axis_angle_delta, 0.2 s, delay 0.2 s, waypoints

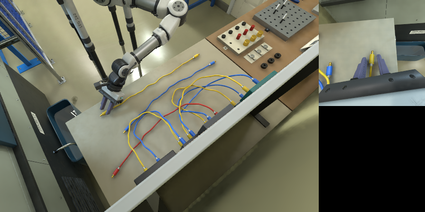R 641 -283 25, 20 -68 -71, -96 -28 0, 30. Base. Camera 1066 -259 769, -35 24 -90, 58 82 -1

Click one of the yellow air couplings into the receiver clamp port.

position: 0.2 -0.3 -0.8; rotation: -0.18 -0.89 0.43 0.2
base: 0.0 0.0 0.0
